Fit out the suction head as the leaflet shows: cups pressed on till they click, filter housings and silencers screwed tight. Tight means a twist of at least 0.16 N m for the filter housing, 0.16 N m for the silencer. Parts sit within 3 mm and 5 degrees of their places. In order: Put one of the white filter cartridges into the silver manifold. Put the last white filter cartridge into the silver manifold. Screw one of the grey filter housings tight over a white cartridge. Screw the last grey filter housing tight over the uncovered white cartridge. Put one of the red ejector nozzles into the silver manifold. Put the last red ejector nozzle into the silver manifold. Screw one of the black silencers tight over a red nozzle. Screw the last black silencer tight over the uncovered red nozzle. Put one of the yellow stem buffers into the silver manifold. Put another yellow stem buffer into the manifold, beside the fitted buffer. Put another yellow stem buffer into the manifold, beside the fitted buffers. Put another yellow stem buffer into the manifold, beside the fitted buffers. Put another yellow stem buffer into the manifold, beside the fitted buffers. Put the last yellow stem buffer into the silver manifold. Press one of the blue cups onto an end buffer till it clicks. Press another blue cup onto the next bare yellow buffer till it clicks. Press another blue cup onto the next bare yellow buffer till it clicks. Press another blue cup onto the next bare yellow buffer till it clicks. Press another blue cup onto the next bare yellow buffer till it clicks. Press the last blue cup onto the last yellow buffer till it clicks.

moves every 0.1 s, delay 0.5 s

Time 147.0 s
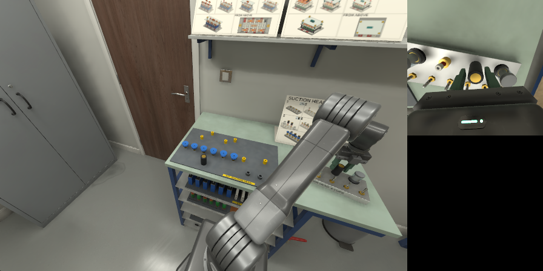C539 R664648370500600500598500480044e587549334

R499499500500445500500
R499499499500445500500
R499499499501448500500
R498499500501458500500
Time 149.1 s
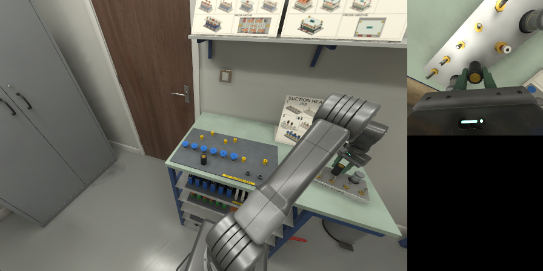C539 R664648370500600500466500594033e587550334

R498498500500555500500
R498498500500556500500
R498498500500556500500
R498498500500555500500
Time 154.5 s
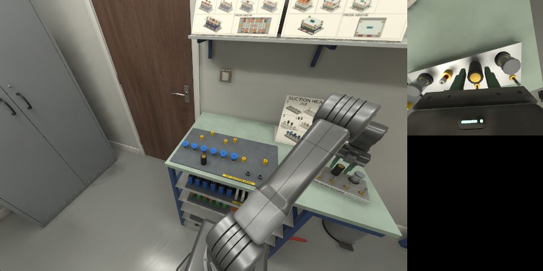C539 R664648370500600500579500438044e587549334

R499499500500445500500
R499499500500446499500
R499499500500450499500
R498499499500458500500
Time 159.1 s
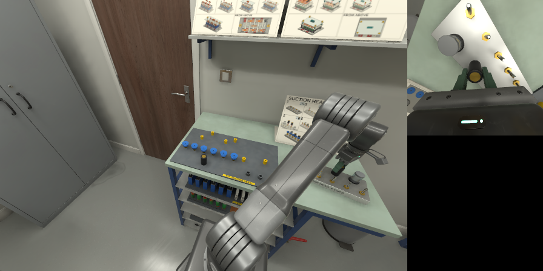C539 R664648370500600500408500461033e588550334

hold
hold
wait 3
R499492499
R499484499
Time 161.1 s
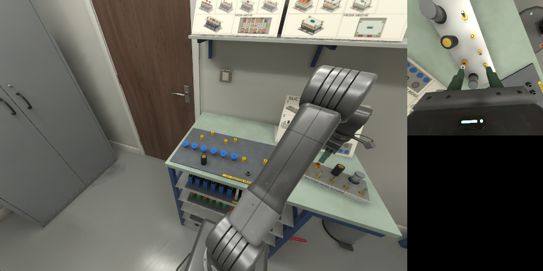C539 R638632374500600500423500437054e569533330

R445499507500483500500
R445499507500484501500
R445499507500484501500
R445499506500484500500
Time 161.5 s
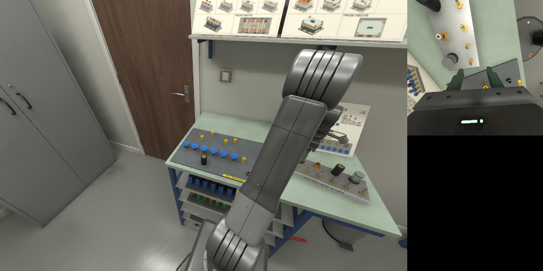C539 R614631377500600500440500420054e555524327

R445499506500484500500
R445499507500484501500
R446500507500483501500
R446500507500483501500
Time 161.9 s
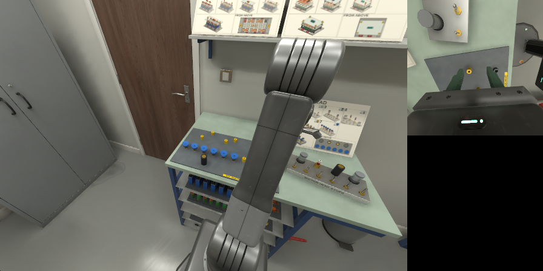C539 R591631380500600500462500407054e542519324

R446499507500484501500
R446499507500484500500
R446500507500484500500
R446501507500484501500
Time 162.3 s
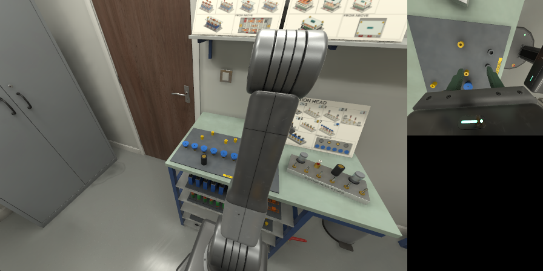C539 R567631383500600500486500401054e532516320

R446502507500484501500
R446504507500483501500
R447506507500483501500
R449510507500484501500
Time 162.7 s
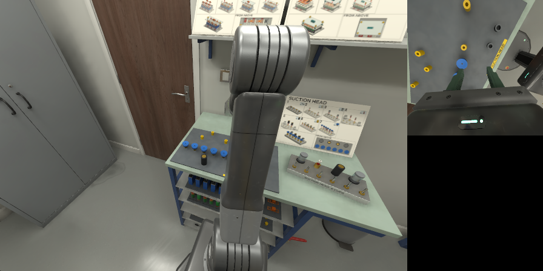C539 R543631387501600500512500401054e523515318

R454514507501486501500
R466518505501488501500
R479519503500491501500
R491516501500495501500
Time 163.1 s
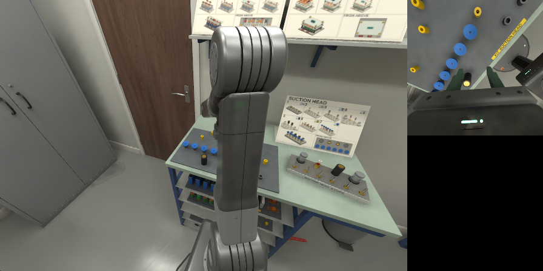C539 R519633390501600500536499407054e516515318

R497511501
R500505500
hold
hold
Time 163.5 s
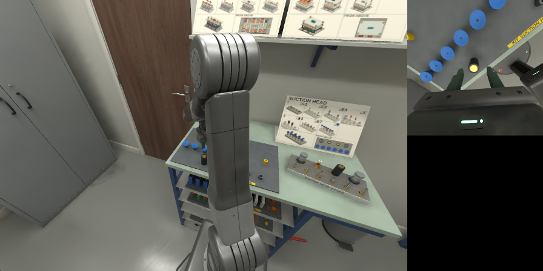C539 R502639392501600500554500416054e508517323

hold
R501500499
R501502498
R502506497
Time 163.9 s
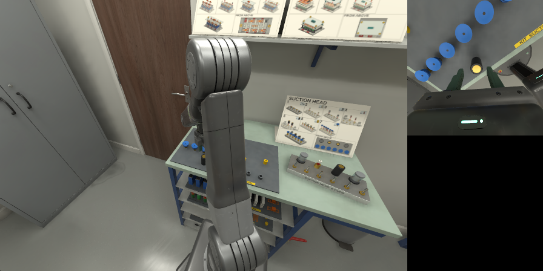C539 R500644392500600500557500418054e506519327

R502513497
R501520498
R501521498
R501515499
R501508499
hold
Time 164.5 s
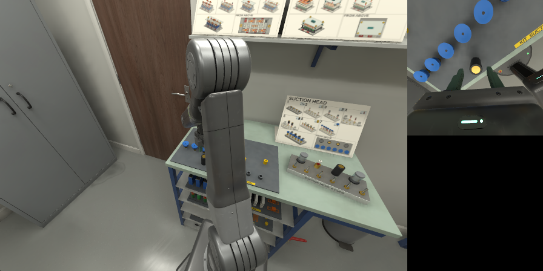C539 R501645392500600500557500418054e506519328

hold
R500499499500500500469
hold
hold
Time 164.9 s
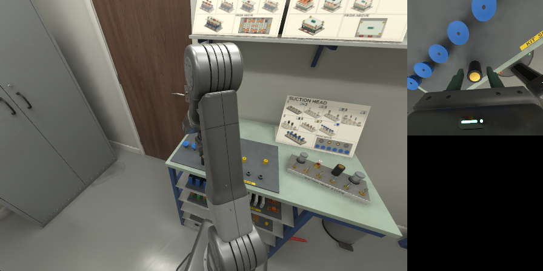C539 R501653391500600500557500417054e504522333

hold
hold
hold
hold
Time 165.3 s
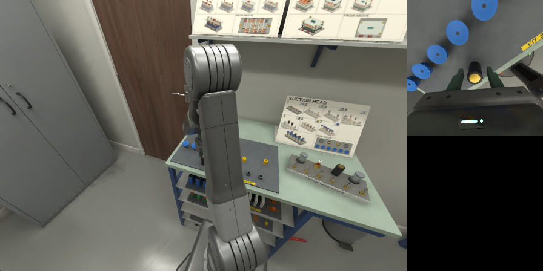C539 R501654391500600500556500417054e504523334

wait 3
R502500499
R503500498
hold
R501500499
hold
R500499499
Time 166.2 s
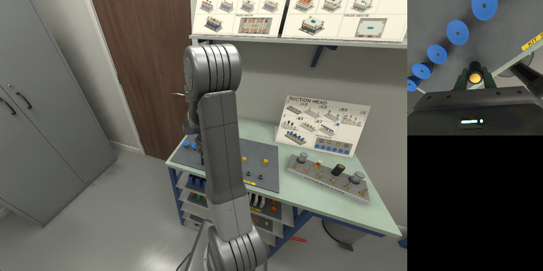C539 R501654391500600500557500417033e504523334

R501493499
R502484499500499500500
R508471499500497500500
R516461498500495500500
R527459497500494500500
R537464496500494500500
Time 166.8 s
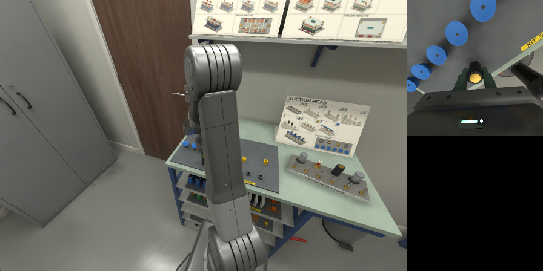C539 R501654391500600500556500417033e504523334

R546473496500494500500
R550480496500494499500
R553487496500494499500
R554492496500494499500
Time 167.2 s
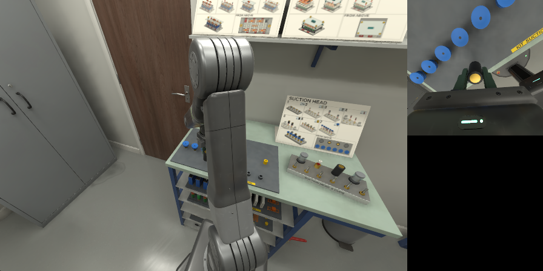C539 R505643391500600500560500420033e508518326

R554496496500494499500
R554498495500494499500
R555499495500493499500
R555500496500493500500
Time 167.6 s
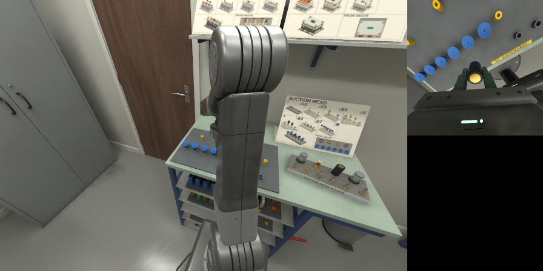C539 R523630390499600500567501426033e516514317

R554501496500494500500
R554500496500494499500
R555500495500494499500
R555500495500494499500
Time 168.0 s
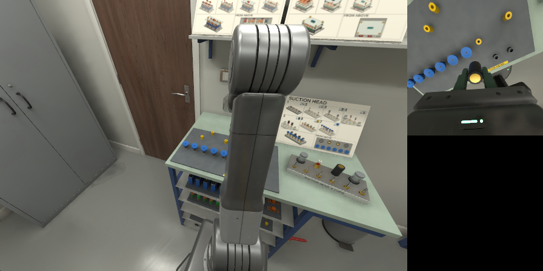C539 R547628388500600500574501433033e523514317

R554500496500494499500
R554500496500494499500
R554500495500494499500
R553500495500493499500
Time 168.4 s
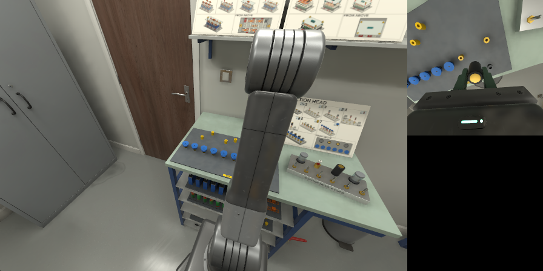C539 R570628386499600500580501440033e532516320

R553500495500493499500
R553500496500494499500
R553501496500494500500
R553502495500494500500
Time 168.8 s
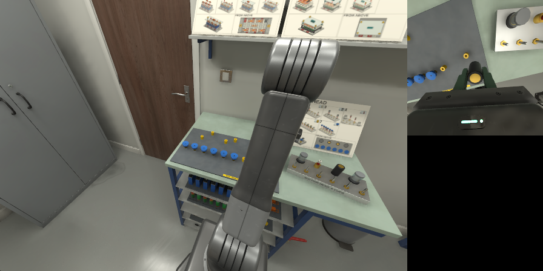C539 R594628385499600500585501448033e543520325

R551503495500494499500
R547504496500495499500
R537506497500496499500
R527508497500496499500
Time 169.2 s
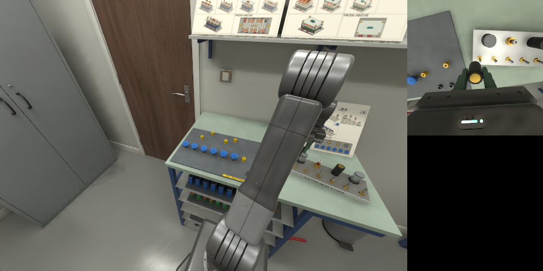C539 R618628383500600500590500457033e555526330

R514508498
R505508499
R500504500
hold
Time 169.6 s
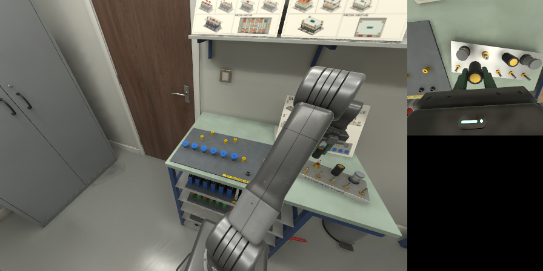C539 R640630381499600500594501465033e569535334

hold
hold
hold
hold
